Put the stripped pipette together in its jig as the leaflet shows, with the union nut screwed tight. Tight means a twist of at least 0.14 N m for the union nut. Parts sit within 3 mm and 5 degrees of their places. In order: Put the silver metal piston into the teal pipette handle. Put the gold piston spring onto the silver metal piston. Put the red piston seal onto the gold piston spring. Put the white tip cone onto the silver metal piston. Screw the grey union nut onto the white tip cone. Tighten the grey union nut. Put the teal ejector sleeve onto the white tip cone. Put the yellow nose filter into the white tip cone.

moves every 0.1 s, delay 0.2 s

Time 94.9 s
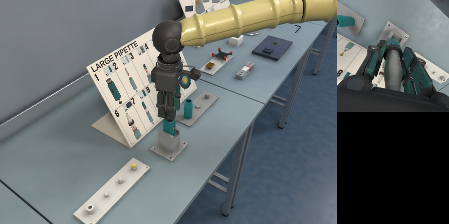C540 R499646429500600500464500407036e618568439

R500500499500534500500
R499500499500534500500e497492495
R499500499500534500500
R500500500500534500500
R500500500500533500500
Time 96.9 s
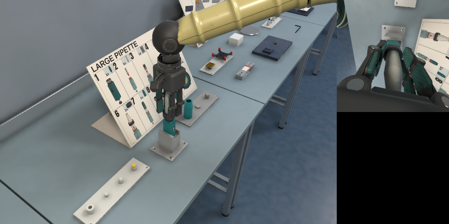C540 R499646429500600500437500578036e613550426

R500500500500531500500
R500500500500519500500
R500500500500506500500
hold
hold
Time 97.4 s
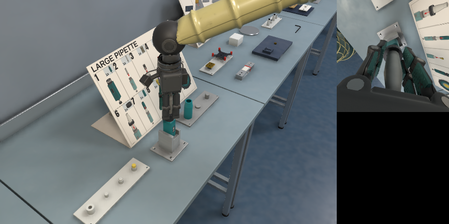C540 R499646429500600500482500598036e611543420

hold
R499500499500500500491
hold
hold
hold
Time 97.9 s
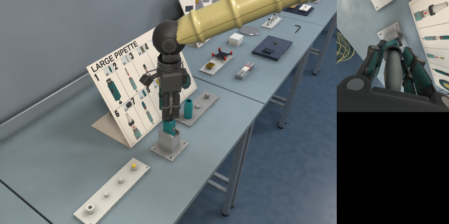C540 R499646429500600500482500598036e611544420

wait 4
R500501500
hold
hold
R499501499500502500500
R499501499500503500500
R499501500500503500500
R499501500500503500500
R500501499500502500500
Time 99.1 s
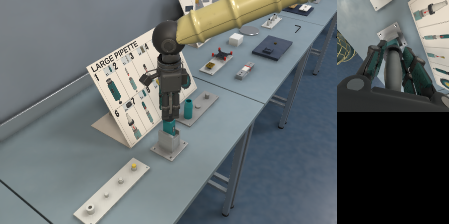C540 R499646429500600500485500599035e610543419

hold
hold
R499501500500502500500
R499501500500504500500
R500501500500505500500
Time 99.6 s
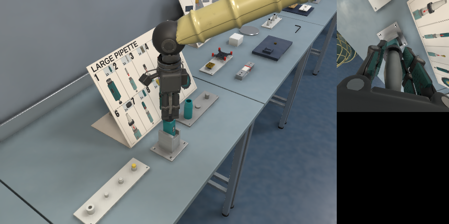C540 R499646429500600500487500599035e610543419

R500501500500505500500
R500501500500505500500
R500501500500504500500
R500501500500503500500
hold
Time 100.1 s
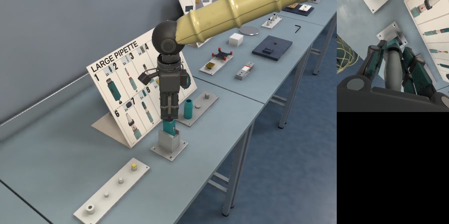C540 R499646429500600500496500600035e609542418

hold
R500501499500515500508e498497496
R500501499500529500500
R499501499500533500500
R499501500500534500500
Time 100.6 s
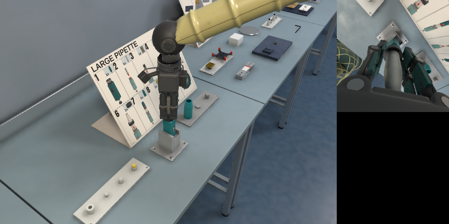C540 R499646429500600500513500599036e609541417

R500501500500534500500e492490485
R500500500500532500500
R500500500500520500500
hold
hold
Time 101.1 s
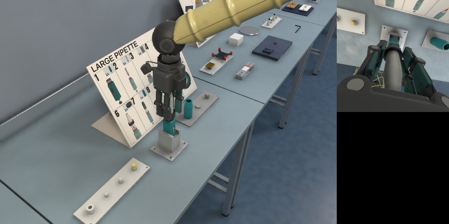C540 R499646429500600500567500574036e605535408

R500500500500514500500
R500500500500529500500
R499500499500534500500e490491482
R499500499500534500500
R500500500500534500500
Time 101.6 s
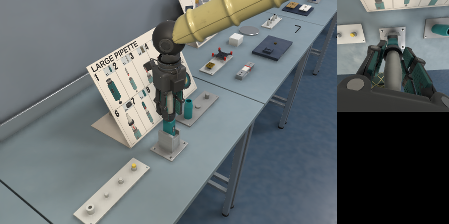C540 R499646429500600500590500544036e601531401

R500501499500531500500
R500500499500519500500e494496490
hold
hold
hold
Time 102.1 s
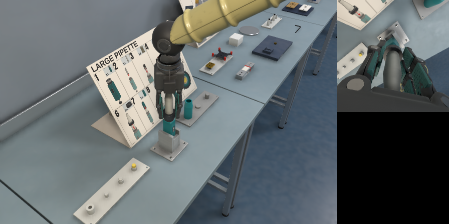C540 R499646429500600500600500502036e597528394

hold
R500501500501514500500
R500501500500529500500
R499501499500534500500e486495480
R499501499500534499500
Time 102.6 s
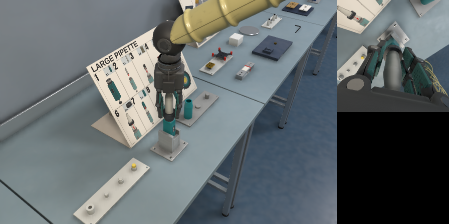C540 R499646429500600500598500481036e595527390

R500501500500534500500
R500501500500531500500
R500501500500519500500
R500500500500507500500
hold
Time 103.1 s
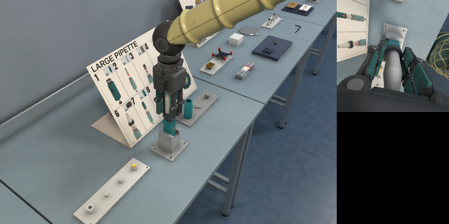C540 R499646429500600500573500432036e588524380

hold
hold
R500501499501514500500e495500493
R500501500500529500500
R500501500500533500500
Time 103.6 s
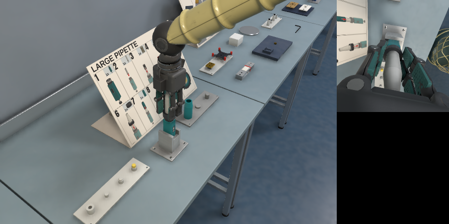C540 R499646429500600500566500425036e587524378

R500501499500534499500
R500501499500534499500
R500501499500531500500
R500500499500519500500
R500500500500507500500
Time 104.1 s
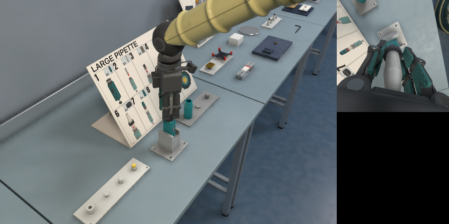C540 R499646429500600500514500401036e581525368

hold
hold
R500500499500510500500e497501496
R500500499500519500500
R499500499500522500500
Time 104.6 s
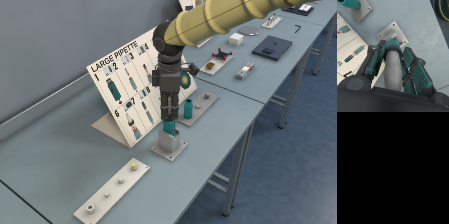C540 R499646429500600500500500400036e579525365

R499500499500523499500
R500500500500522499500
R500500500500520500500
R500500500500513500500
hold
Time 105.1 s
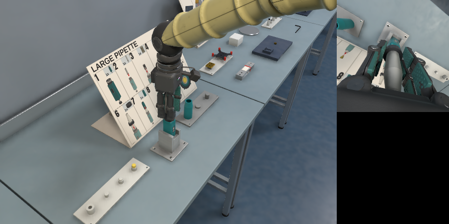C540 R499646429500600500459500409036e573527357

hold
hold
R501500500500500500516
hold
hold
R500499500
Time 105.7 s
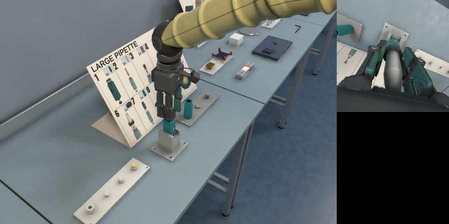C540 R499646429500600500452500412036e572527355

R500499500500496500500e504498505
R500500499500477500500e512494516
R500500499500457500500
R500500500500449500500
R500500500500448501500e525495535
